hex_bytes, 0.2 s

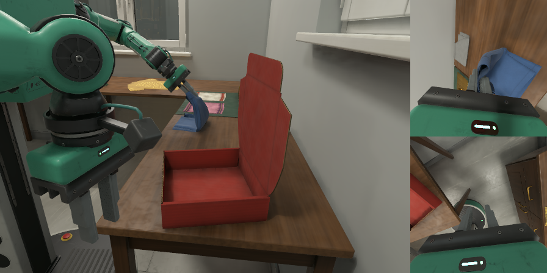R -132 234 266, 0 100 0, -35 0 -94, 30. L -42 256 1061, 72 69 -8, -68 73 8, 7. Base. Camera 404, 1 39 92, 100 -2 0

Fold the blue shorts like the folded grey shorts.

800800800800800800B967FF8FE7518C88097F0ED8800800800
